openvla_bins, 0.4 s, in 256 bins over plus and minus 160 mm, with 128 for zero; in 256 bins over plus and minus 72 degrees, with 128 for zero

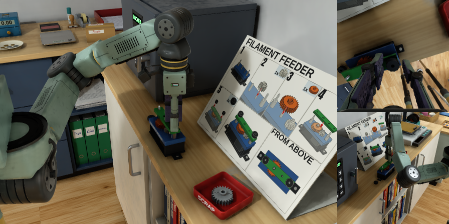R 14 21 847, 1 86 50, 3 50 -86, 38. Base. Camera 1405, 0 -87 -50

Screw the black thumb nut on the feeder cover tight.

128 128 128 128 121 124 80 128 128 128
